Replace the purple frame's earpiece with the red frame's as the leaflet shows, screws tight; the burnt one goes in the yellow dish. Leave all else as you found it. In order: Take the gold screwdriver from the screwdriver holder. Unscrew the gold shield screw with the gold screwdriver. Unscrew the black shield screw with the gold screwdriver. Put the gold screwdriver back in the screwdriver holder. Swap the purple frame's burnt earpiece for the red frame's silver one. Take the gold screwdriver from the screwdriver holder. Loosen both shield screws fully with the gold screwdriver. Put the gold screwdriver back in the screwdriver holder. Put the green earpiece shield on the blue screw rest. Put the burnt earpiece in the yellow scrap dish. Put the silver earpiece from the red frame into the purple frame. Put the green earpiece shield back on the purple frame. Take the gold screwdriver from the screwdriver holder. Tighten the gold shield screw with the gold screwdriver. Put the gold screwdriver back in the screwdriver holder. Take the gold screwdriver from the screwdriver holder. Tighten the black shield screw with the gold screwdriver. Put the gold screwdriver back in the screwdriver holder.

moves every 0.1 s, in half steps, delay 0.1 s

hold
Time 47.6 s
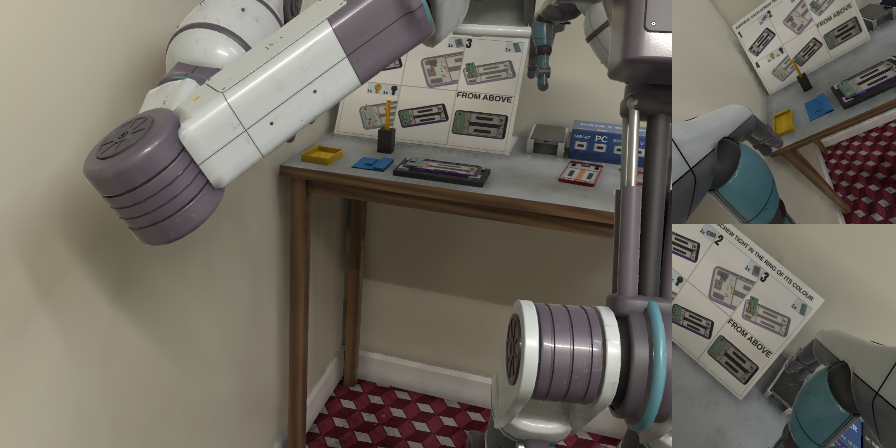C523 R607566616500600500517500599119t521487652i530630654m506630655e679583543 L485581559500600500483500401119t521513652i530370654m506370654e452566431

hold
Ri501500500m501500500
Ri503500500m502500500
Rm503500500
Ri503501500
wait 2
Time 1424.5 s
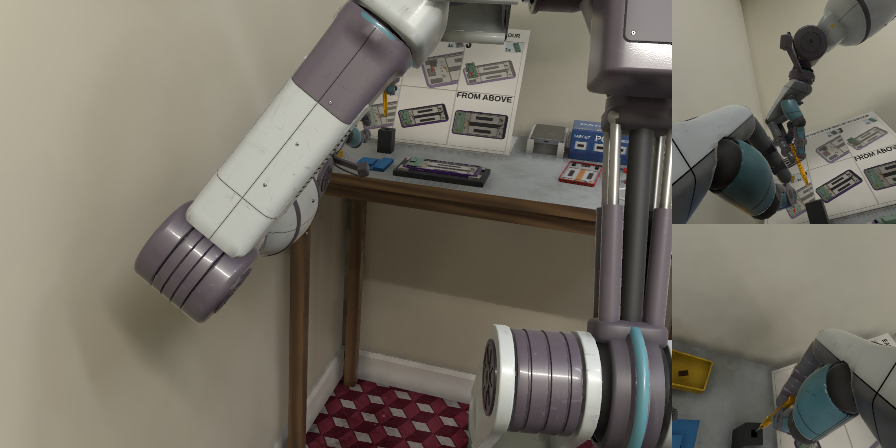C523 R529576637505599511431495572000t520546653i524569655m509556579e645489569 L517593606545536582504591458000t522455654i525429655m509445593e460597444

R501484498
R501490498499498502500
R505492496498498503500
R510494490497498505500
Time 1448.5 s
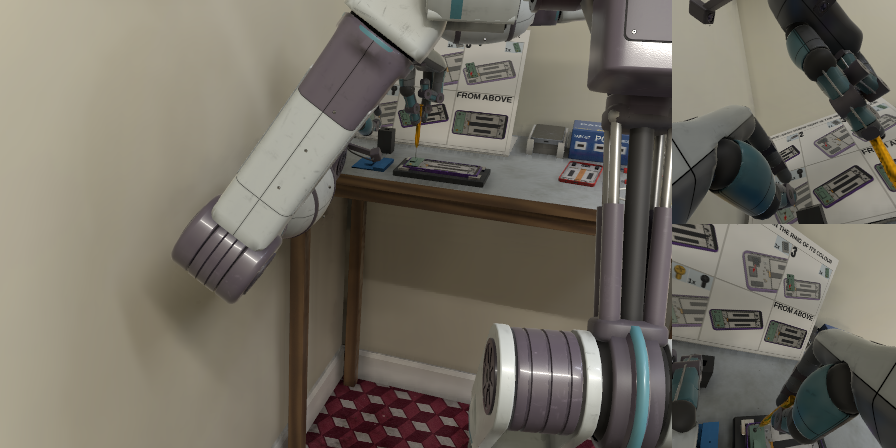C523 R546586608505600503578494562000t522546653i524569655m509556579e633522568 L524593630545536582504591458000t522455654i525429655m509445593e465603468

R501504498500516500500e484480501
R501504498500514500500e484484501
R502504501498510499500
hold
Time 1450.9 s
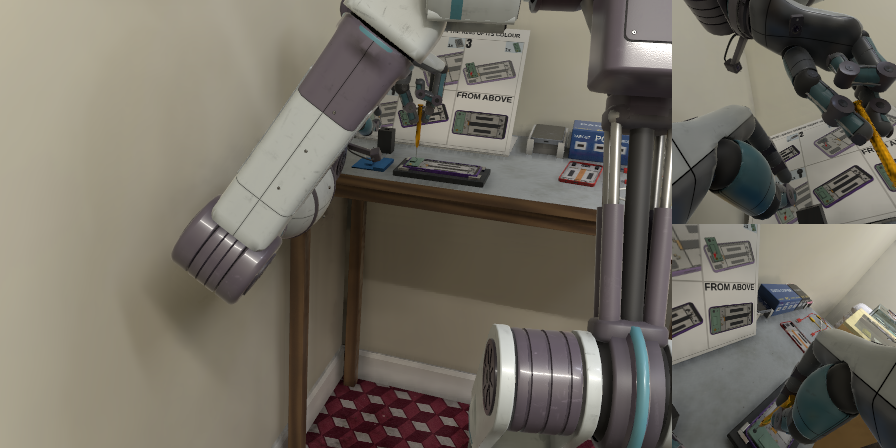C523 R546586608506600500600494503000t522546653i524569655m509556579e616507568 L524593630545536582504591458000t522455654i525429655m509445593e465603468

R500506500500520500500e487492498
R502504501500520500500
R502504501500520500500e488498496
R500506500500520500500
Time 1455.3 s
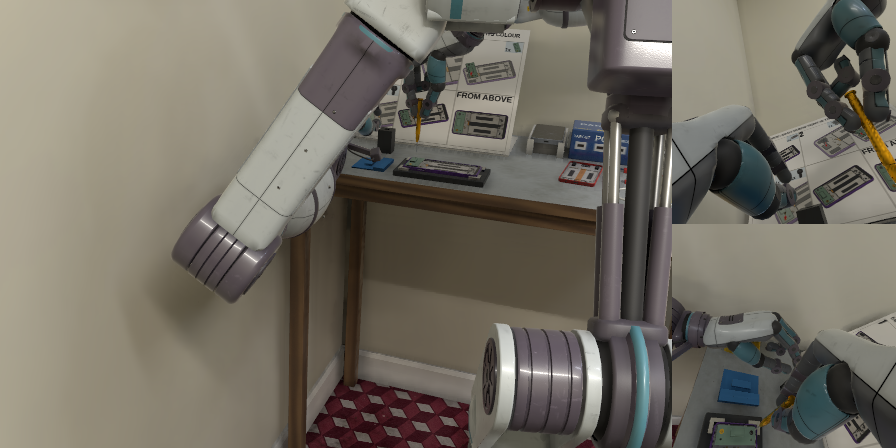C523 R546583609496600505428494569000t522546653i524569655m509556579e676502563 L524593630545536582504591458000t522455654i525429655m509445593e465603468

R502496501 L498500489
R502490501 L494502477
R500484500 L490502466
R500482500500502500500 L488500462
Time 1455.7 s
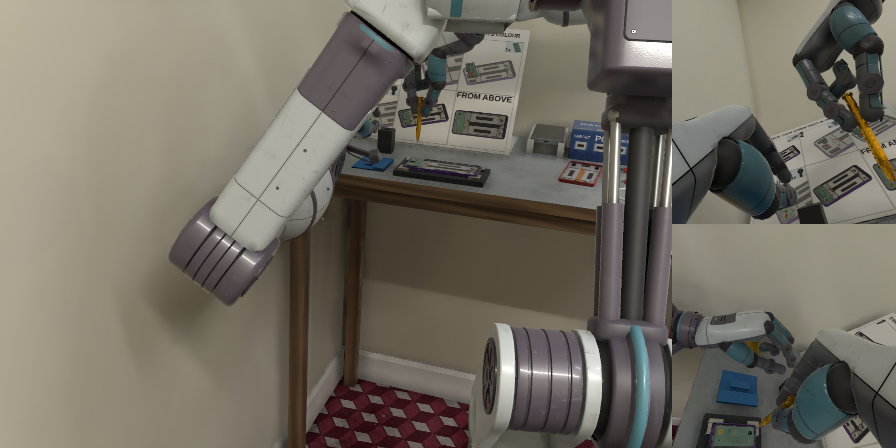C523 R546582609496600505428494569000t522546653i524569655m509556579e677501563 L523593627545536582504591458000t522455654i525429655m509445593e465603466

R500480503 L487500459
R498478506 L488500458
R494480513500502500500 L488500458
R491484520 L488500458
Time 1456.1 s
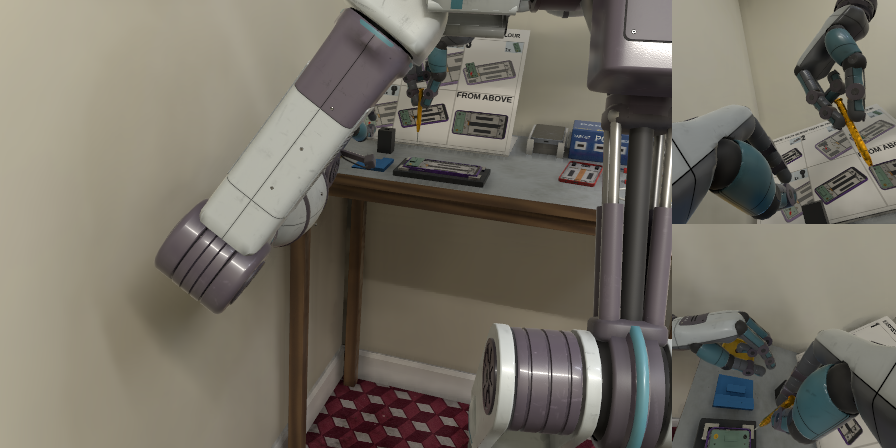C523 R546577610496600505428493569000t522546653i524569655m509556579e677499563 L520593618545536582504591458000t522455654i525429655m509445593e463601457

R485488529 L487502459
R482490536500502500500 L489502463
R481492545e470490508 L490500469
R478492548 L492502473
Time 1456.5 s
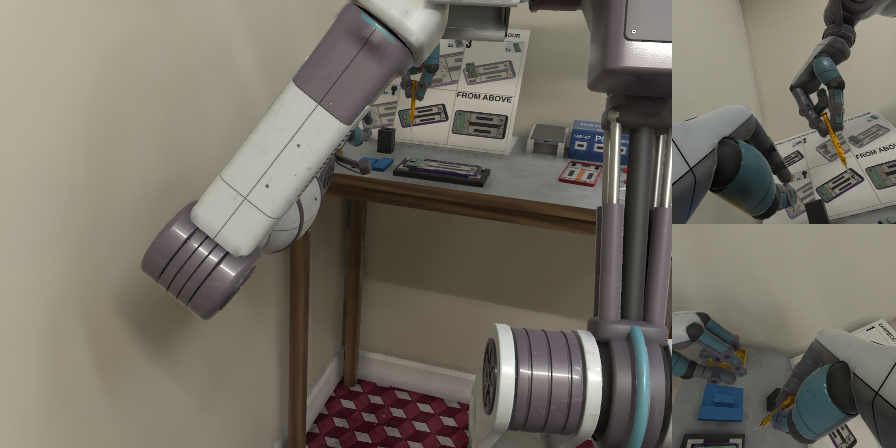C523 R542575617496600505430494571000t522546653i524569655m509556579e673497564 L518593609545536582504591458000t522455654i525429655m509445593e461598448

R477494550500502500500 L494502484
R477496550
R478496553
R479498551502502501500
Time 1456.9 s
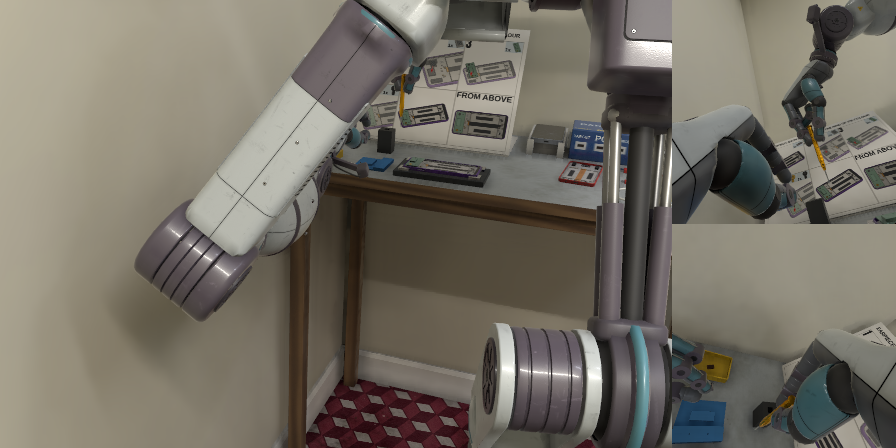C523 R538573628496600504430494571000t522546653i524569655m509556579e665496566 L517594606545536582504591458000t522455654i525429655m509445593e460596444

R481502545 L500500500
R484504537500502500500
R488506531500502500500
R491510523
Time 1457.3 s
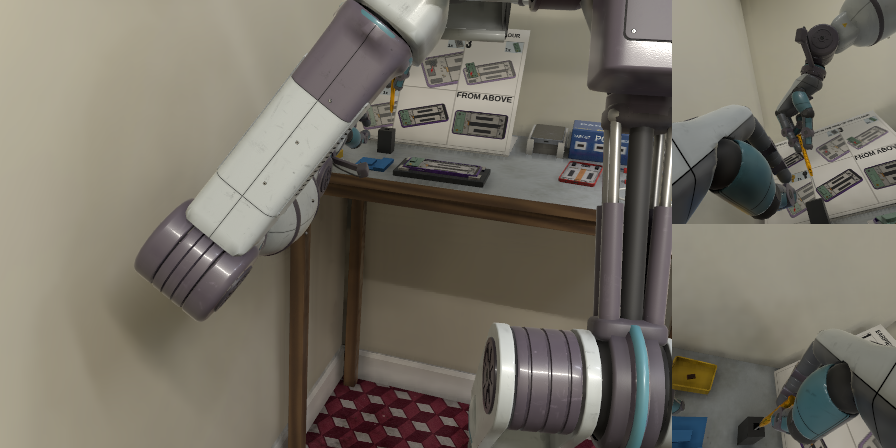C523 R533574637496600504431495572000t522546653i524569655m509556579e657498568 L517594606545536582504591458000t522455654i525429655m509445593e460596444

R494512515
R495512507
R499510502
R501508498
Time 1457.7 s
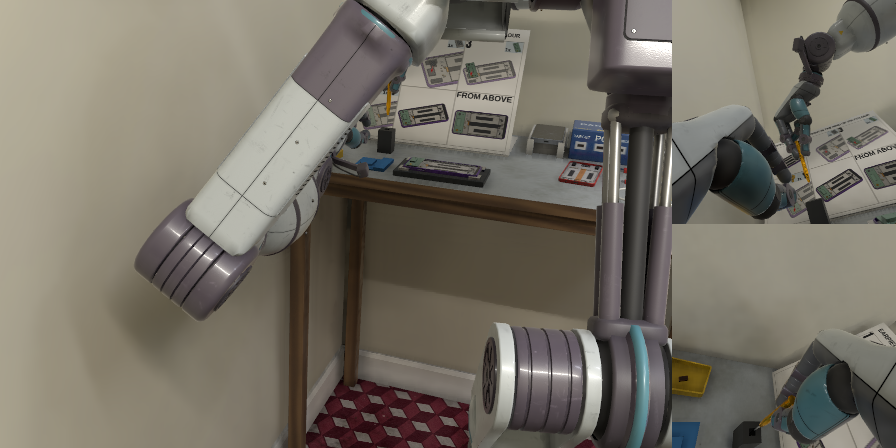C523 R532577639496600504431494572000t522546653i524569655m509556579e654501568 L517594607545536582504591458000t522455654i525429655m509445593e460596444

hold
R500502500
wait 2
R498502499
R498504499
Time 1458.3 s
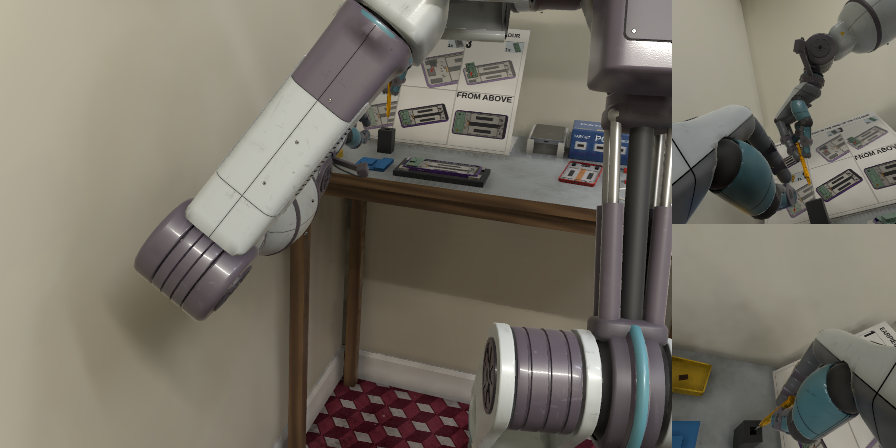C523 R532577640496600504431494572000t522546653i524569655m509556579e654501568 L517594606545536582504591458000t522455654i525429655m509445593e460596444

R498506499
R500508500
R500512500
R498514499
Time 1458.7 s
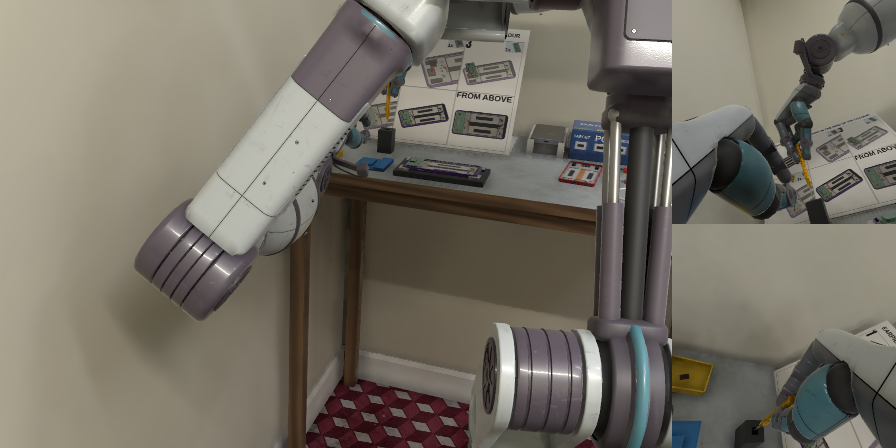C523 R532579639496600504431494572000t522546653i524569655m509556579e653502568 L517594606545536582504591458000t522455654i525429655m509445593e460596444

R498516499
R502518501
R502518501
R502516501
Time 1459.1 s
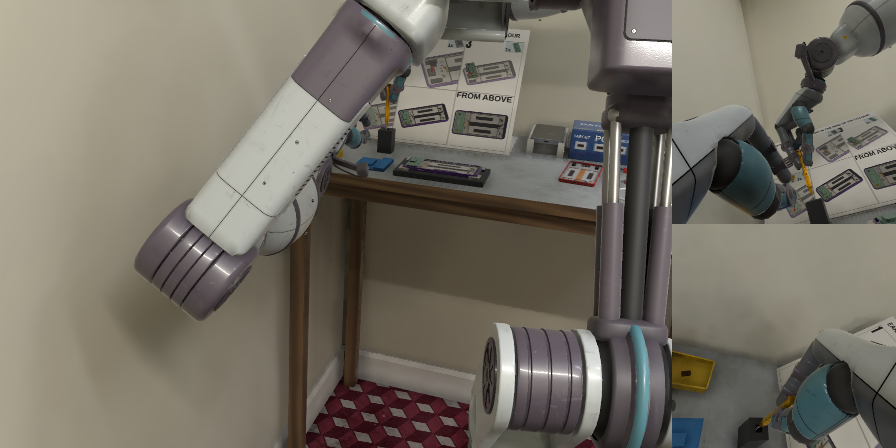C523 R532582639496600504431494572000t522546653i524569655m509556579e653504568 L517594606545536582504591458000t522455654i525429655m509445593e460596444

R500512500
R500508500
hold
hold
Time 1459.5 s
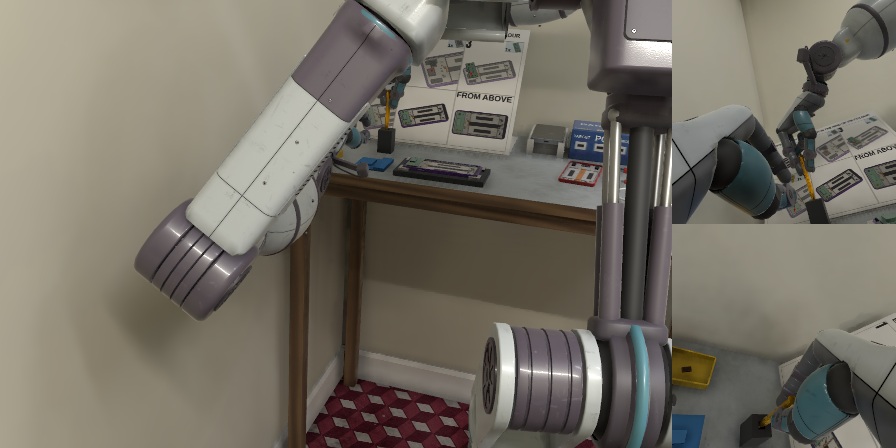C523 R532585639496600504431494572000t522546653i524569655m509556579e653506568 L517594606545536582504591458000t522455654i525429655m509445593e460596444

R500500500
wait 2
R500502500
hold
R500504500
R499504502
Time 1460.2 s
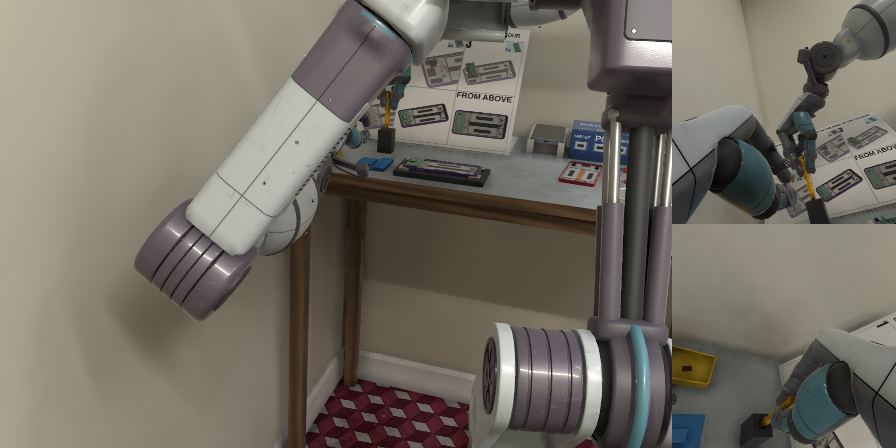C523 R532585639496600504431494572000t522546653i524569655m509556579e653506568 L517594606545536582504591458000t522455654i525429655m509445593e460596444

R499506502
hold
R500508500
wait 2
R500502500
R499498502
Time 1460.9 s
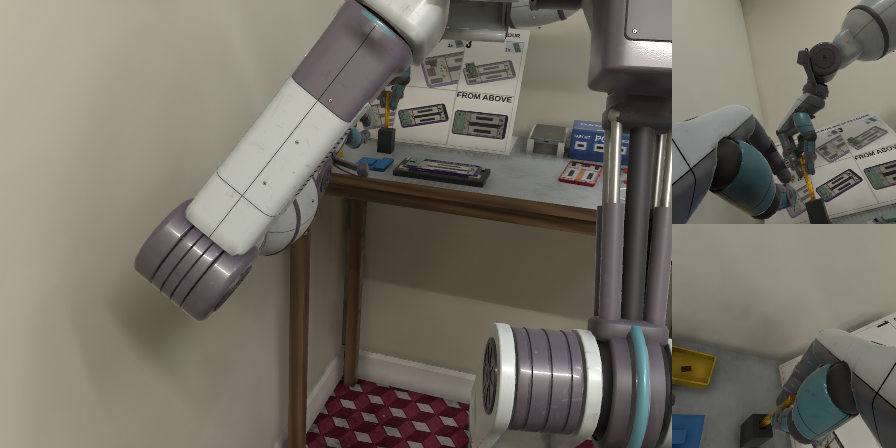C523 R532586639496600504431494572000t522546653i524569655m509556579e653506568 L517594606545536582504591458000t522455654i525429655m509445593e460596444

R500496503
R500496503
R500500500
R500504500
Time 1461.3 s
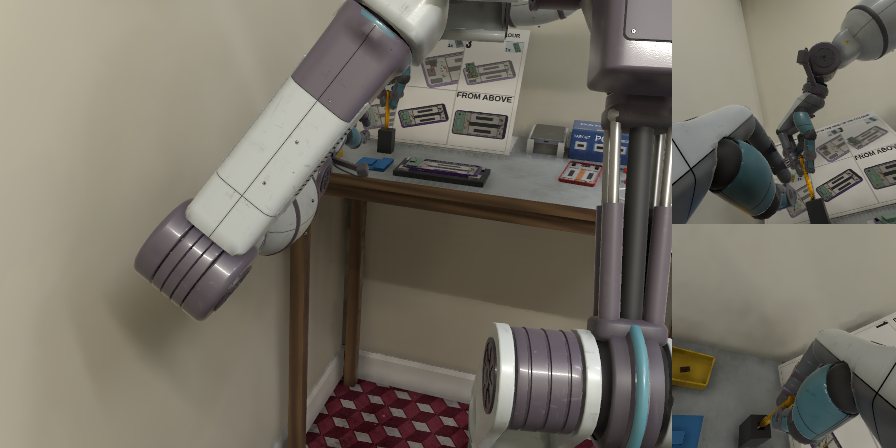C523 R532585640496600504431494572000t522546653i524569655m509556579e653506569 L517594607545536582504591458000t522455654i525429655m509445593e460596444

R500506500
R500506500
R500508500
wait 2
R500502500
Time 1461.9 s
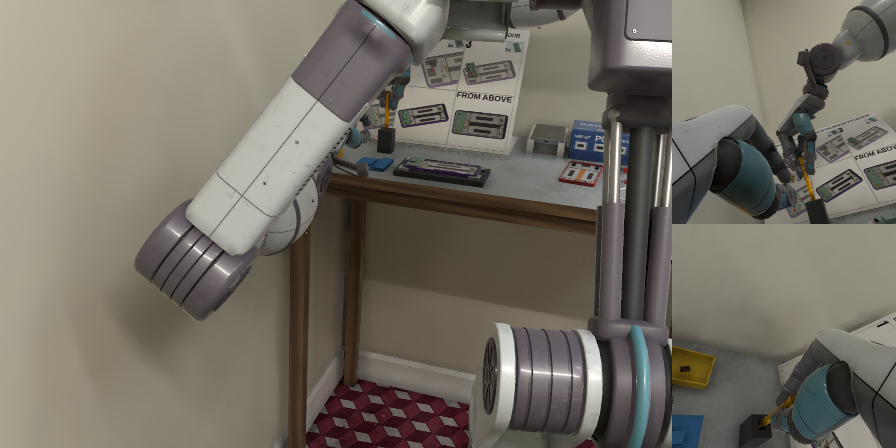C523 R532586640496600504431494572000t522546653i524569655m509556579e652506568 L517594606545536582504591458000t522455654i525429655m509445593e460596444

R501498498
R500498497
R500496497
R500500497
R501504498
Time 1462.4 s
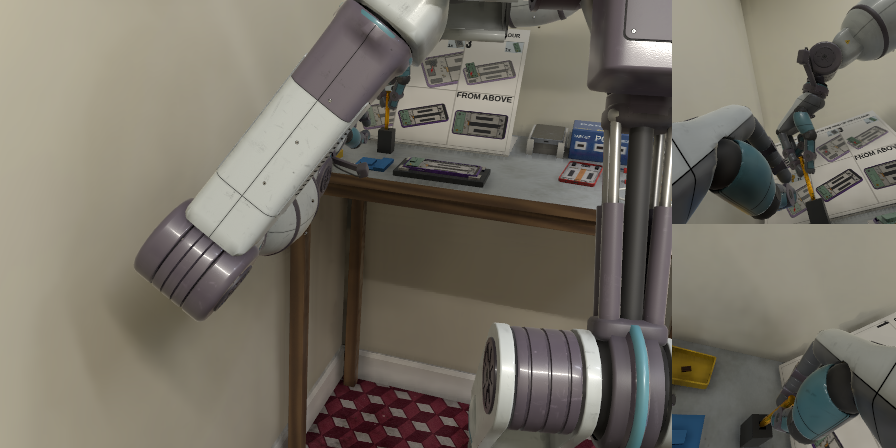C523 R532585639496600504431494572000t522546653i524569655m509556579e653506568 L517594606545536582504591458000t522455654i525429655m509445593e460596444

R500508500t503519493i504481492
R500506500
R500508500
hold
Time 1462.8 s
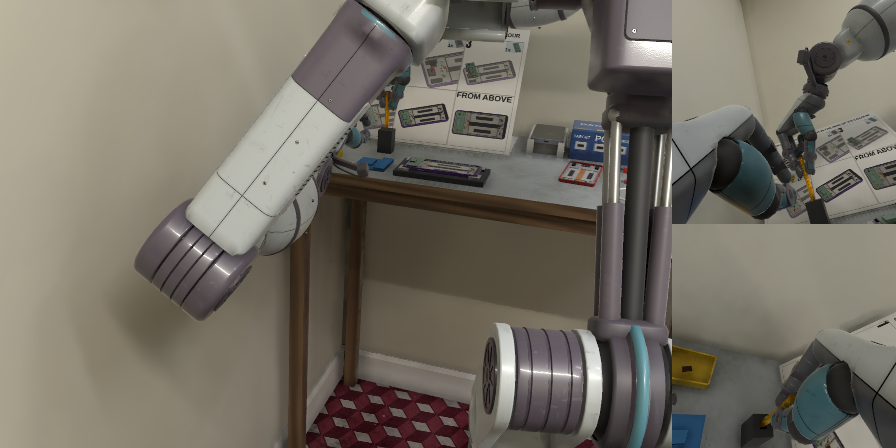C523 R532586639496600504431494572000t522546653i526569655m509556579e653506568 L517594606545536582504591458000t522455654i525429655m509445593e460596444

hold
R502502501
R502498501
R502496504
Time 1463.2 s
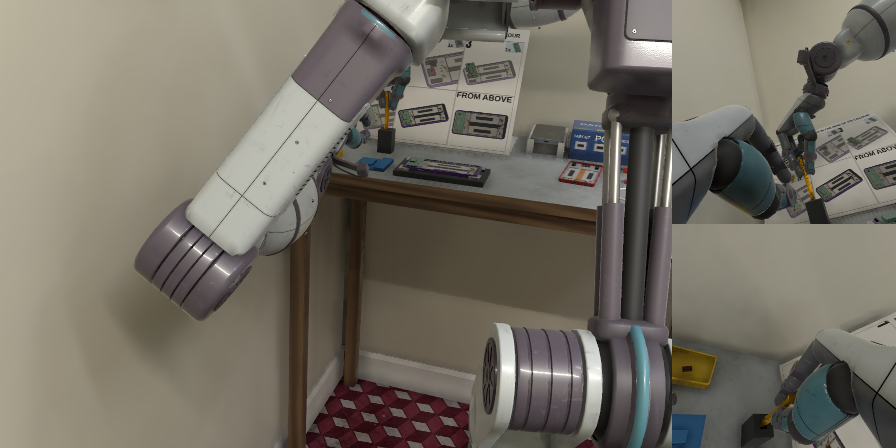C523 R532586639496600504431494572000t522546653i527569655m509556579e653506568 L517594606545536582504591458000t522455654i525429655m509445593e460596444

R502494504
R502498504
R502504501
R500508500
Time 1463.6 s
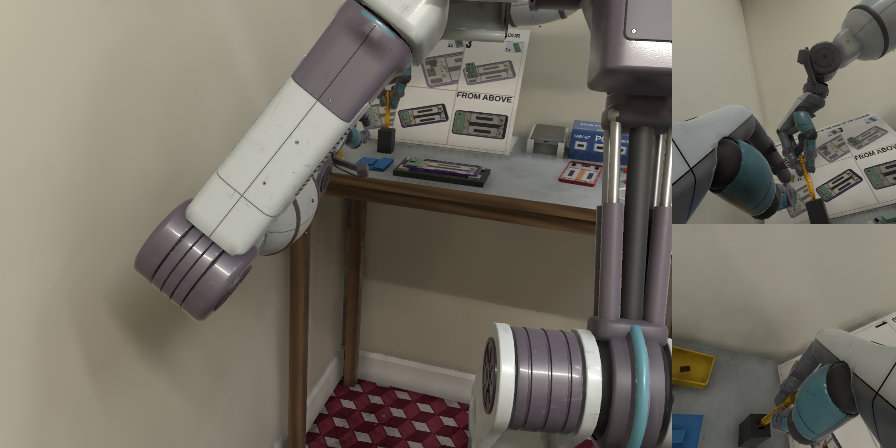C523 R532585640496600504431494572000t522546653i527569655m509556579e653506568 L517594606545536582504591458000t522455654i525429655m509445593e460596444

R498508499t504519494i501480492
hold
hold
hold
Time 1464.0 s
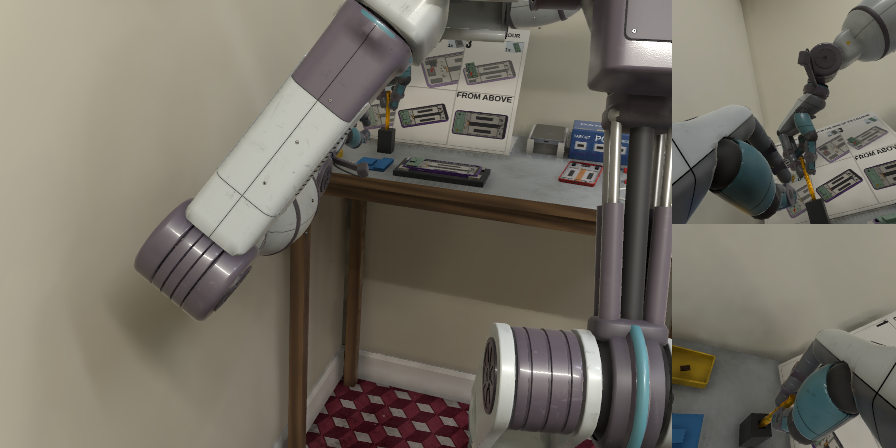C523 R532586640496600504431494572000t521546653i525569655m509556579e653507568 L517594606545536582504591458000t522455654i525429655m509445593e460596444

hold
R500502500
R500498500
R500496500t506519494i503481493
